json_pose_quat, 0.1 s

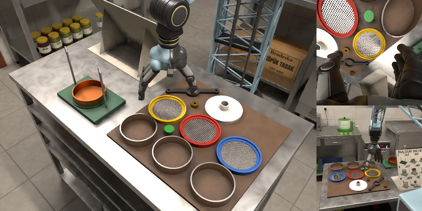R 803 28 112, 0 0 -100, 53 -85 0, 152, tips 0 -89 176, 30 86 178, 0 86 178, -30 86 178. Base. Camera 1411 393 718, -60 -40 -69, -55 84 -1
{"arm": {"position": [0.803, 0.028, 0.112], "rotation": [0.001, 0.961, 0.276, -0.001], "gripper": 0.152, "thumb": [0.000, -0.089, 0.176], "index": [0.030, 0.086, 0.178], "middle": [0.000, 0.086, 0.178], "ring": [-0.030, 0.086, 0.178]}, "base": [0.000, 0.000, 0.000]}

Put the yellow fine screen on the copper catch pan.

{"arm": {"position": [0.802, 0.028, 0.087], "rotation": [0.001, 0.969, 0.246, -0.001], "thumb": [0.000, -0.088, 0.176], "middle": [0.000, 0.087, 0.178]}}
